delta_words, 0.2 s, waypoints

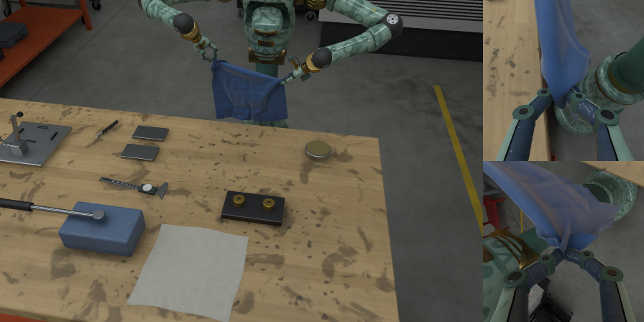R -95 704 1331, 53 83 19, -81 56 -16, 0, tips 0 -4 95, 0 5 95. L 148 771 1289, -69 67 26, 35 -1 94, 0, tips 0 4 97, 0 -5 99. Camera 1829, 0 67 75, 100 0 0

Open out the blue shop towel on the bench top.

R left 3 down 48 near 14 tipnear 2 tipleft 1t500511494i500485492 L left 1 down 43 near 10 ccw 4 tipright 1t500484490i500526483
